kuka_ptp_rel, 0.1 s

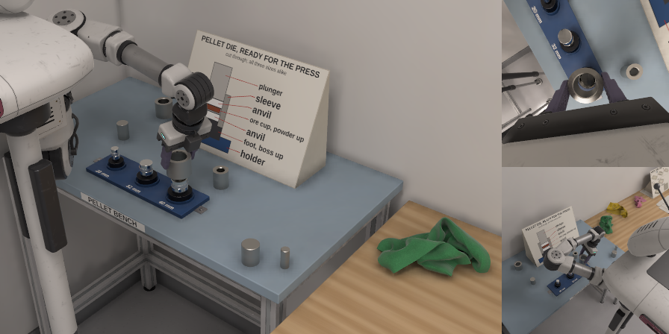R joints -45 107 84 137 79 103 13, 553 -58 119, 10 37 -92, 97 -26 0, 58. Torso joints 631. Base. Camera -449 -1058 992, 66 52 -54, 62 -79 0

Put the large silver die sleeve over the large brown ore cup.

GRIP(48.6)
